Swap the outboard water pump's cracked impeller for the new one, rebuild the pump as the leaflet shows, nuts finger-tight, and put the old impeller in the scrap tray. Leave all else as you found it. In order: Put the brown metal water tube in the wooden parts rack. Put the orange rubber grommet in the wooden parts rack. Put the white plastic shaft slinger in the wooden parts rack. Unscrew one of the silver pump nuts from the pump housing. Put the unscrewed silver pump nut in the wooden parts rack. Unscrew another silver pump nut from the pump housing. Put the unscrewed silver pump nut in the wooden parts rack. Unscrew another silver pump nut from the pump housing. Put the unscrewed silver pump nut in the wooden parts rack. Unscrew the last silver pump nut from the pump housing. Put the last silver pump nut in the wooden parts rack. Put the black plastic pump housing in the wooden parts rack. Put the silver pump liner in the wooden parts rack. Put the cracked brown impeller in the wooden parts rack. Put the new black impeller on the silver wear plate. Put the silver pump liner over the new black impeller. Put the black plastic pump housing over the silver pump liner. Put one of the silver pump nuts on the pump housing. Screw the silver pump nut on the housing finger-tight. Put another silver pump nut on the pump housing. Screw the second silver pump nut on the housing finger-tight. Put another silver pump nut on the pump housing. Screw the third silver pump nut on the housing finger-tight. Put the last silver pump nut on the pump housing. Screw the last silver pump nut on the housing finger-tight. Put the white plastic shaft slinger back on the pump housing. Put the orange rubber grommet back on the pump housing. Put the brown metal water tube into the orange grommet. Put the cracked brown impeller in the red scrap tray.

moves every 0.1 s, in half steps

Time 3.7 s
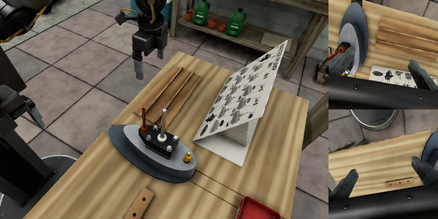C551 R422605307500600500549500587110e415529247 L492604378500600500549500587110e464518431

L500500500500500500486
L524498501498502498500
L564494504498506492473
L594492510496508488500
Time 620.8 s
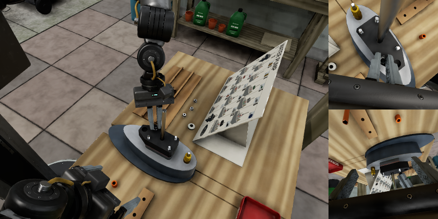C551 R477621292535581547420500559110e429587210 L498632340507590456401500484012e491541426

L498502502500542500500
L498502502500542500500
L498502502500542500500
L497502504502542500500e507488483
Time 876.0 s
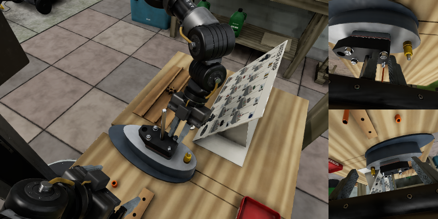C551 R477621292535581547420500559110e428587210 L513633332471589463579500438022e498553405

L500500498498466500500
L500500500
L500498498500496500500
L500500500
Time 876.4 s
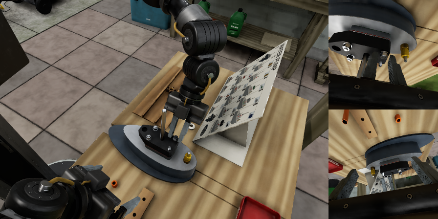C551 R477621292535581547420500559110e428587210 L513632331477588459587500451022e497555410

hold
L500500500500500500500
hold
L500500500500500500478
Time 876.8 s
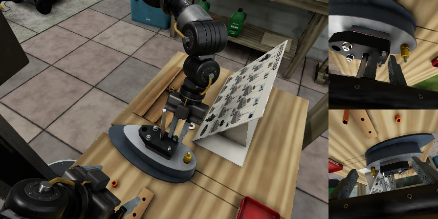C551 R477621292535581547420500559110e428587210 L513632331477588459587500451022e497555410

hold
hold
hold
hold
hold
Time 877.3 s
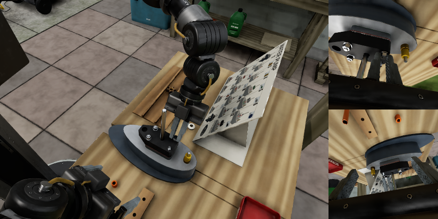C551 R477621292535581547420500559110e428587210 L513632331477588459587500451012e497555410

L500500500500508500500
L500500500500524500500
L500500500500538500500
L498500500500542500500
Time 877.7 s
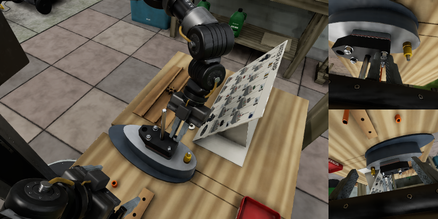C551 R477621292535581547420500559110e428587210 L513632332469588464576501435012e498553405

L498500500500542498500
L498500500500542498500
L498500500500542500500
L500500500500542500500
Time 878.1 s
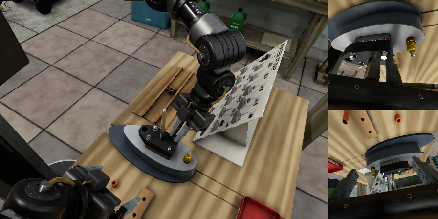C551 R477621292535581547420500559110e428587210 L512632332460588475554500416012e500550394

L500500500500542500500e504470432
L500500500500544498500
L500500500500542498500
L500500500500542498500
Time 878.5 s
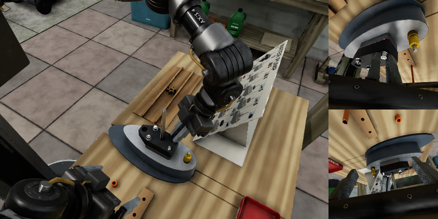C551 R477621292535581547420500559110e429587210 L512633332455588487527500404012e500544380

L500500500500542500500
L500500502500542500500
L500502502500544500500
L500502502500542498500
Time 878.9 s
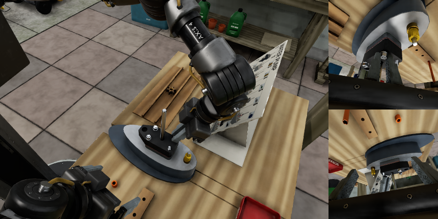C551 R477621292535581547420500559110e429587210 L512633333452588501497500400012e498542366

L500502502500542498500
L500502502500542500500
L500500502500542500500
L500500502500542500500
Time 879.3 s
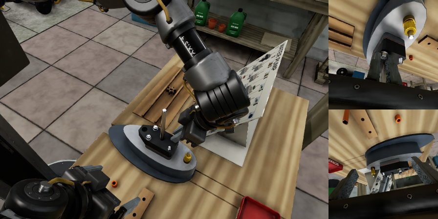C551 R477621292535581547420500559110e429587210 L512633333455588515468500405012e494540355

L500500502500542500500
L500502502500542500500
L500502502500542500500
L502500502500542500500
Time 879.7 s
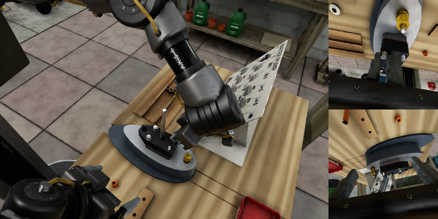C551 R477621292535581547420500559110e429587210 L512633333462588528442500419012e491540347

L502500502500542500500
L502500502498542500500
L502500502498542500500
L502500502500542500500
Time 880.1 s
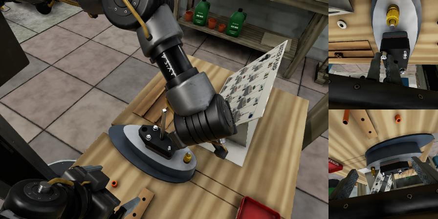C551 R477621292535581547420500559110e429587210 L513633333471588537420500440012e489539343

L502500502500534500500
L502500502
L502500502500504500500
hold
hold
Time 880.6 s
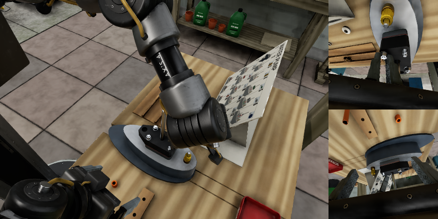C551 R477621292535581547420500559110e429587210 L513633334476588540414500449012e488538342

L502500502500500500514
L502500502500500500510
hold
hold
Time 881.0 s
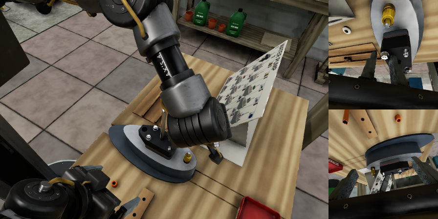C551 R477621292535581547420500559110e429587210 L513633334476588540414500449026e488538342

hold
hold
L498500500500500500506
hold
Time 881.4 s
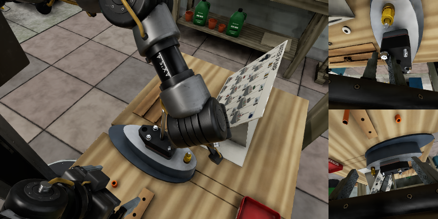C551 R477621292535581547420500559110e429587210 L513633334476588541414500449022e488538342

L500500500500490500500
L498498500500474500500
L498500500500462500500
L498500500500458500500
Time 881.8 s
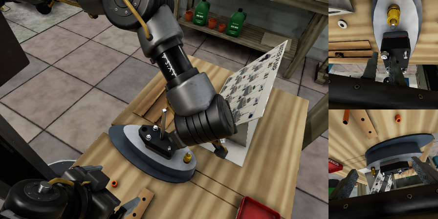C551 R477621292535581547420500559110e429587210 L513633334469588535425500434022e489540343

L498500498500458500500
L498500498500458500500
L498500498500458500500e510502524
L498500498500458500500
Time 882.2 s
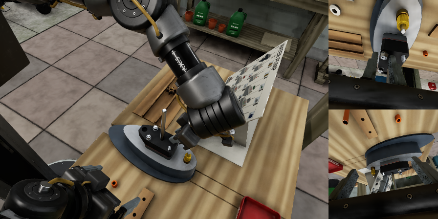C551 R477621292535581547420500559110e428587210 L512633333460588525447500415022e491542347

L498500498500458500500
L500500498500458500500
L500500500500458500500e517498545
L500500498500458500500
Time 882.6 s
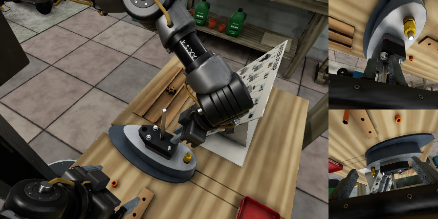C551 R477621292535581547420500559110e428587210 L513633333455588512475500403022e494543354

L500498498498458500500
L498500500498458500500
L498500500500458500500
L500500500500458500500e514502567
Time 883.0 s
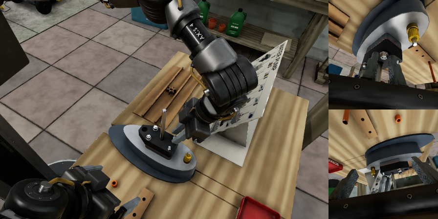C551 R477621292535581547420500559110e428587210 L512633332453588498504500400022e498544366

L500500500500458500500
L500496500500458500500e509498570
L498498498500458500500
L501498496498458500500
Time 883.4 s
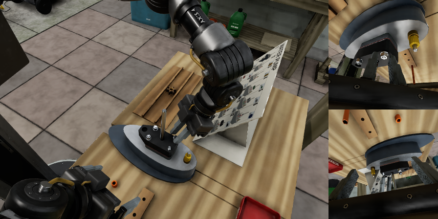C551 R477621292535581547420500559110e428587210 L512632332456589485533501406022e500544380

L501502496498456500500
L500500498500456500500
L500500498500458500500
L500500498498458500500
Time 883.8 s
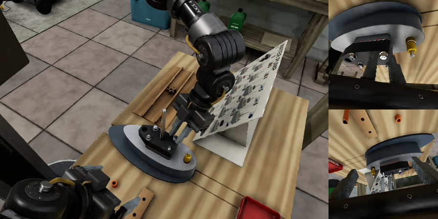C551 R477621292535581547420500559110e428587210 L513633332463589472560500420022e500548394

L500500498498458502500
L500500500500458502500
L502500498500458500500
L500502498500458500500
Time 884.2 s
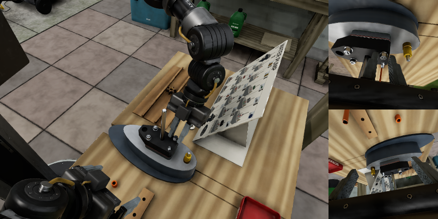C551 R477621292535581547420500559110e428587210 L513633331473588462581500441022e498553405

L500500498500468500500
L500500500500484500500
hold
hold
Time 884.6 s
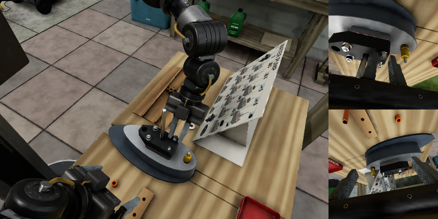C551 R477621292535581547420500559110e428587210 L513633331477588459587500451022e497555410

L498500500500500500478
hold
hold
L500500500
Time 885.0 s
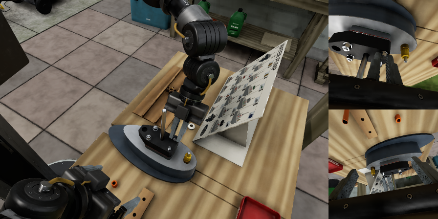C551 R477621292535581547420500559110e428587210 L513633331477588459587500451012e497555410

hold
hold
L500502500500502500500
L500502500500516500500
L500502500500532500500
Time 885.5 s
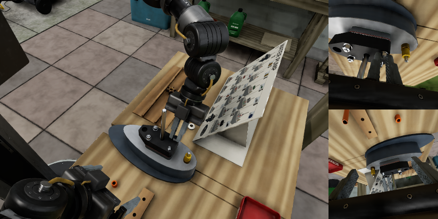C551 R477621292535581547420500559110e428587210 L513633331474588461583500445012e497555409

L500502500500542500500
L500502500500542500500
L500502500500542500500
L500502500500542498500
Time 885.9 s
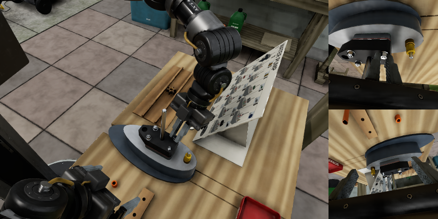C551 R477621292535581547420500559110e428587210 L512633332463588470563500423012e499551398

L500502500500542498500
L500500500500542498500
L500500500500542500500
L500500500500544500500e501472427
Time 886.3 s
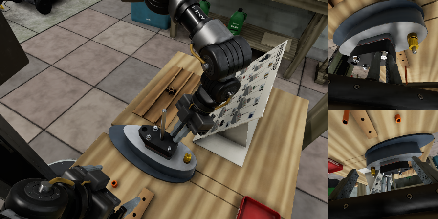C551 R477621292535581547420500559110e428587210 L512633332456588482538500408012e500547386

L500500502500544498500
L500500502500544498500
L500500502500542498500
L502500502500542500500
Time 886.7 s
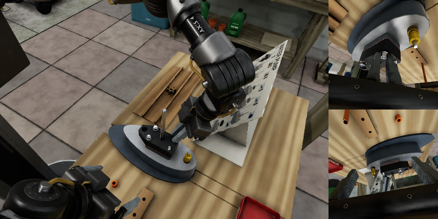C551 R477621292535581547420500559110e429587210 L512633332453588496509500400012e499543372

L502500502500542500500
L502500502500542498500
L502500500500542498500
L502500500500542498500
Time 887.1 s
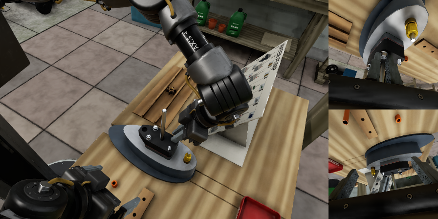C551 R477621292535581547420500559110e429587210 L512633333454588510479500402012e496541359

L502500500500542500500
L502500502500542500500
L502500502498542500500
L502500502498542498500
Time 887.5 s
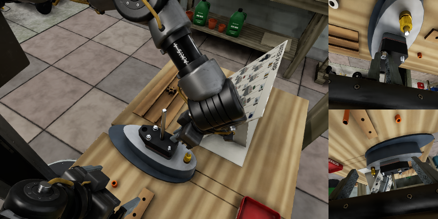C551 R477621292535581547420500559110e429587210 L512633333459588523451500413012e492539350

L502500502500542500500
L504500503500542500500
L504500503500542500500
L504502503500542500500
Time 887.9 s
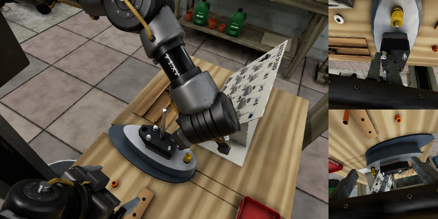C551 R477621292535581547420500559110e429587210 L513633333467588534428500431012e490541344

L506502503500542500500
L506500503500540498500
L506500503500526498500
hold
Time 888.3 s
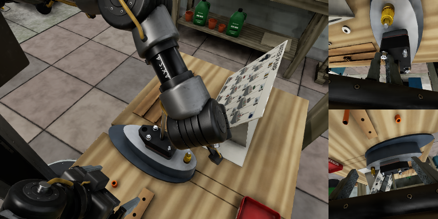C551 R477621292535581547420500559110e429587210 L513633334476588541414500449012e488539342

hold
L504500503500500500515
L504500503500500500510
hold
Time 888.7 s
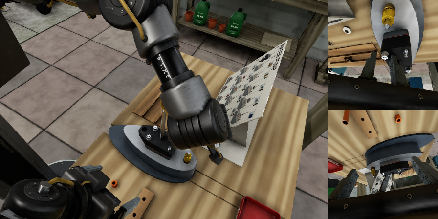C551 R477621292535581547420500559110e429587210 L513633334476588541414500450023e488538342

hold
L498500500500496500500
L498500500500482500500
L498500498500468500500
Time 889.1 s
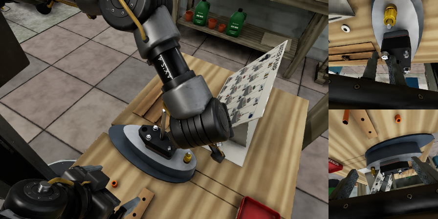C551 R477621292535581547420500559110e429587210 L513633334473588539418500443022e488539342

L498500498498460500500
L498500498500458500500
L498500500500458500500
L498500498500458500500e511502522
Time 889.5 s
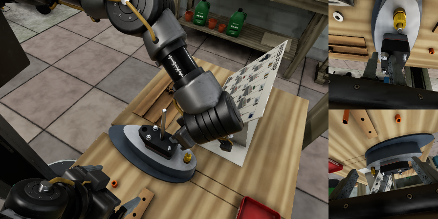C551 R477621292535581547420500559110e429587210 L513633333463588529438500421022e490543344

L498500500500458500500
L498500500500458500500
L500500498500456500500e517502537
L498500498500456500500
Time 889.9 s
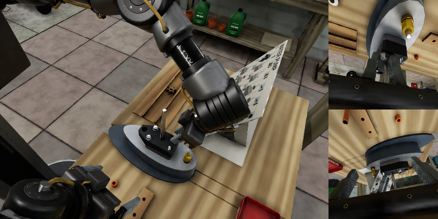C551 R477621292535581547420500559110e429587210 L513633333456588517464500407022e493543351

L498498498500458500500
L498498498500458500500
L498500500500458500500
L500500500498458500500e516496567
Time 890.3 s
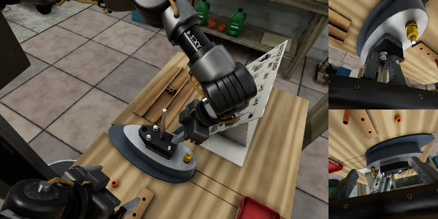C551 R477621292535581547420500559110e429587210 L512633333453588504493501400022e496544361

L500500500498458500500
L500500500500458500500
L500502498500458500500
L501500496500458500500
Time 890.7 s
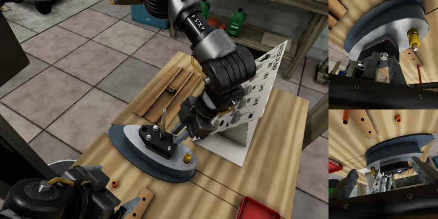C551 R477621292535581547420500559110e429587210 L513633332454588489523500403022e499545375

L500500498498458500500
L500498500498458500500
L498498500500458500500
L498498498500458500500e498512564
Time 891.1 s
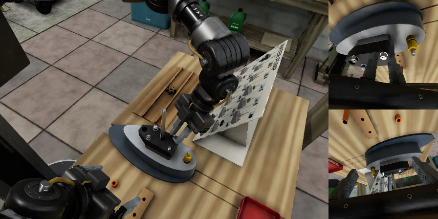C551 R477621292535581547420500559110e429587210 L513633332460589477551500414022e500548389

L498500498500458500500
L500500498498458500500
L500500498498458502500
L500500500500458502500
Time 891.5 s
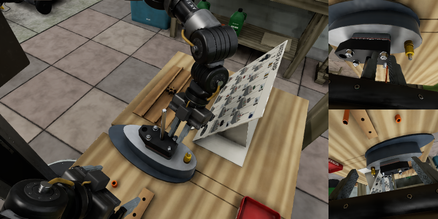C551 R477621292535581547420500559110e429587210 L513633332468588465574500433022e499552402

L502498500500458500500
L502500500500460500500
L500500498498474500500
L500500500
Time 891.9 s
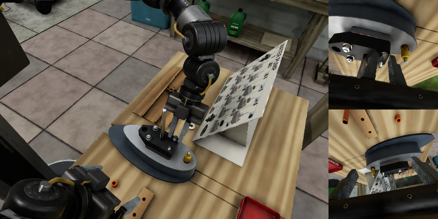C551 R477621292535581547420500559110e429587210 L513633332477588459587500451022e497556410

L500500500500500500500
L500500500
hold
L500498500500500500478
hold
